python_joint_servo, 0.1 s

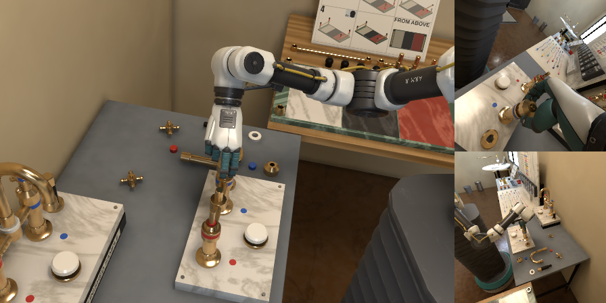R joints 12 44 103 82 -96 -67, 404 -328 173, 4 1 -100, 9 100 1, 34, tips 15 20 124, 24 69 125, 6 70 125, -10 43 56, -22 42 51. Torso joints 449. Base. Camera 531 430 938, -12 -72 -69, -99 8 8
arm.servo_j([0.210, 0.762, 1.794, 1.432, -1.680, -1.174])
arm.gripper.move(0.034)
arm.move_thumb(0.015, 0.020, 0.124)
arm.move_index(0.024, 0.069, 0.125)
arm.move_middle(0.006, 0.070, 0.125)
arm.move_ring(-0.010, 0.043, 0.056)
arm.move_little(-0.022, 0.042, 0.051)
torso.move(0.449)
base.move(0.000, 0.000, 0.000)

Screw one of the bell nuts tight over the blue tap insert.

arm.servo_j([0.208, 0.762, 1.795, 1.431, -1.679, -1.175])
arm.gripper.move(0.019)
arm.move_thumb(0.015, 0.033, 0.122)
arm.move_index(0.023, 0.065, 0.124)
arm.move_middle(0.006, 0.062, 0.122)
arm.move_ring(-0.011, 0.042, 0.056)
arm.move_little(-0.021, 0.042, 0.051)
base.move(0.000, 0.000, -0.001)
